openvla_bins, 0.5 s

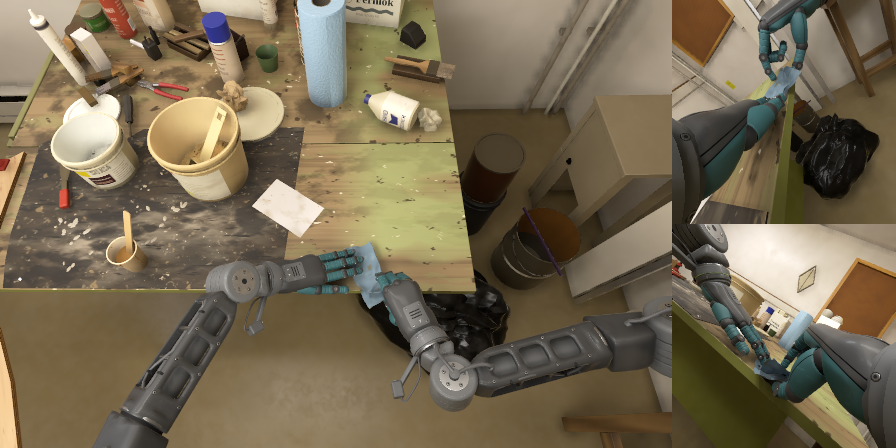R 93 127 787, -22 -17 96, -31 -92 -24, 14, tips 16 27 123, 16 68 125, 6 43 73, -10 40 65. L -39 130 856, 19 28 94, -92 39 7, 29, tips 56 -103 75, 27 -142 98, 4 -153 102, -17 -143 101. Base. Camera 1587, -4 -46 -89

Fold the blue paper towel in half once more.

127 128 128 128 128 128 13 128 133 128 128 122 128 128 128 128 128 128 128 128 128 128 128 128 128 38 128 128 128 128 128 128 128 128 128 128 128 128 128 128 128
